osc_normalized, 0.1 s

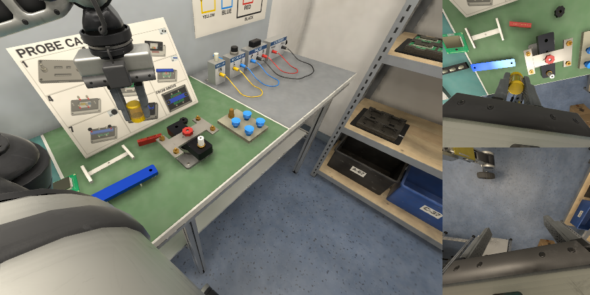R 350 -370 206, 0 0 -100, 97 24 0, 110. L 266 384 190, 0 0 -100, 80 -60 0, 27. Base. Head 36 46. Camera 105 48 425, 56 41 -72, 59 -80 0

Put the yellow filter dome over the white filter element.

[0.000, 0.000, 0.000, 0.000, 0.000, 0.000, -1.00, 0.110, -0.106, -0.045, 0.000, 0.003, 0.253, 1.00, 0.000, 0.000, 0.000, 0.000, 0.000]
